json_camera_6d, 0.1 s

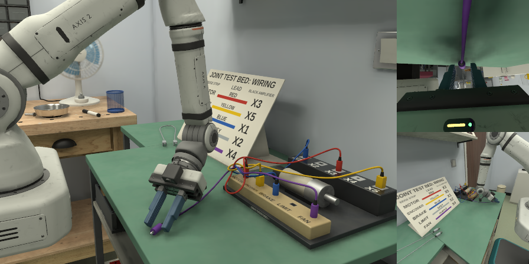R -80 181 691, -38 76 -53, 88 12 -45, 31. Base. Camera 372, 1 -97 -26
{"arm": {"position": [-0.080, 0.181, 0.691], "rotation": [0.275, 0.641, 0.716, 0.885, 0.123, -0.449], "gripper": 0.031}, "base": [0.000, 0.000, 0.000]}

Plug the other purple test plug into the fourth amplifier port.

{"arm": {"position": [-0.080, 0.184, 0.692], "rotation": [0.276, 0.640, 0.717, 0.885, 0.121, -0.449], "gripper": 0.031}, "base": [0.000, 0.000, 0.000]}
